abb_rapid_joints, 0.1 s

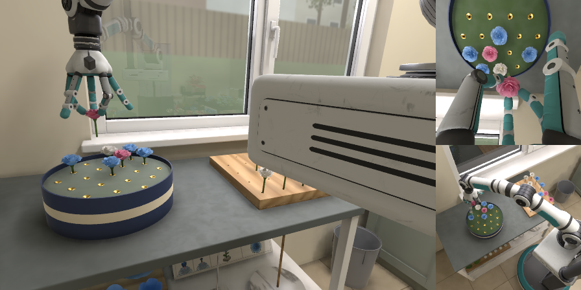R joints -18 59 52 0 69 -7, 742 218 240, 0 -1 -100, 91 42 0, 38, tips 0 -27 146, 100 -33 140, 16 22 146, -16 22 146, -95 -31 143. Torso joints 767. Base. Camera 8 370 347, 76 -59 -28, -61 -79 3
MoveAbsJ [-17.7,58.9,52.2,-0.2,68.9,-7.3], vmax, fine, tool0;
g_MoveTo 38.0;
Set_thumb [0.0,-26.6,146.5];
Set_index [100.4,-32.8,139.6];
Set_middle [16.3,22.2,146.0];
Set_ring [-15.8,21.8,146.2];
Set_little [-94.9,-30.8,143.2];
Set_torso [766.6];
Set_base [0.0,0.0,0.0];

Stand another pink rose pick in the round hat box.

MoveAbsJ [-19.4,65.5,42.3,-0.1,71.9,-5.7], vmax, fine, tool0;
g_MoveTo 23.2;
Set_thumb [0.0,-20.4,143.5];
Set_index [99.4,-32.8,140.6];
Set_middle [12.8,17.9,143.8];
Set_ring [-13.8,17.8,145.2];
Set_little [-99.5,-32.4,139.6];
